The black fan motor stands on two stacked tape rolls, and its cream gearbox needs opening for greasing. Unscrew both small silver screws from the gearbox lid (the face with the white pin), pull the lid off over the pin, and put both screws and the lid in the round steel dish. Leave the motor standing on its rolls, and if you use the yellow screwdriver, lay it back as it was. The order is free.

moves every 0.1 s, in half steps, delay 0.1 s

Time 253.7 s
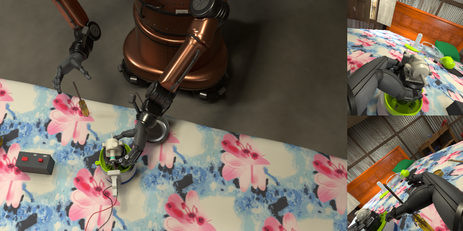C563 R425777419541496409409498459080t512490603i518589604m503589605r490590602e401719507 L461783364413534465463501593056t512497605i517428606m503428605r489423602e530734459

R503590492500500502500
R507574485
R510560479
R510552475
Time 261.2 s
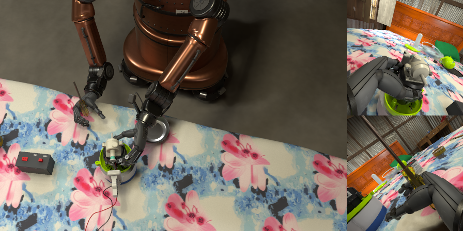C563 R433806400540497408408497460040t513489603i518540601m504544595r490543597e429751497 L461783364413534465463500593056t512497605i517429606m503428605r489424602e530734459

Ri499496495m500491494r501493493
Ri500497495m501491488r501489489
Ri500497494m501492487r501490488
Ri500496494m500492487r501491487
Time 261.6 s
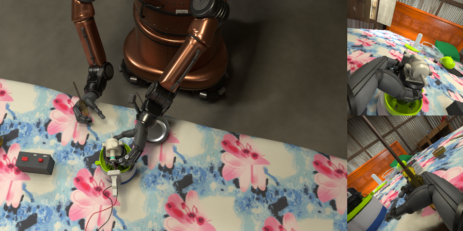C563 R433806400540497408408497460029t513489603i516530593m504531585r492530586e429751497 L461783364413534465463500593056t512497605i517429606m503428605r489424602e530734459

Ri500497494m500496489r501494489
Ri499497494m500498491r501497491
Ri499498494m500501493r500499493
Ri500499494m500502494r500501494
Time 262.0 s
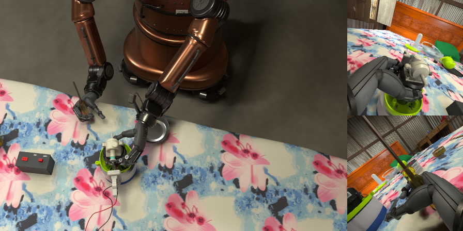C563 R433806400540497408408497460023t513489603i516526585m505524569r493520571e429751497 L461783364413534465463500593056t512497605i517429606m503428605r489424602e530734459

Ri500499495m500502495r500501495
Ri500500495m500503495r500502495
Ri500500495m500503496r500502495
Ri500500495m500503496r500502495
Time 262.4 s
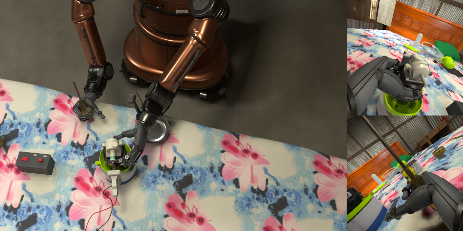C563 R433806400540497408408497460024t513489603i516525578m505527561r493521564e429751497 L461783364413534465463500593056t512497605i517429606m503428605r489424602e530734459

Ri500500495m500503496r500502495
Ri500501496m500503496r499503497
Ri500501495m500504496r499503496
Ri500501495r499503496
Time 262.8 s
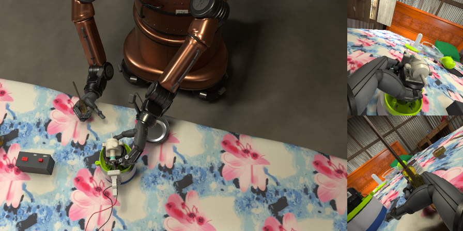C563 R433806400540497408408497460026t513489603i516525571m505530557r493524558e429751497 L461783364413534465463500593056t512497605i517429606m503428605r489424602e530734459

Ri500501495m500504496r500503496
Ri500502495r500503496
Ri501502496m500503496r500503496
Ri501502496m500503495r500503496
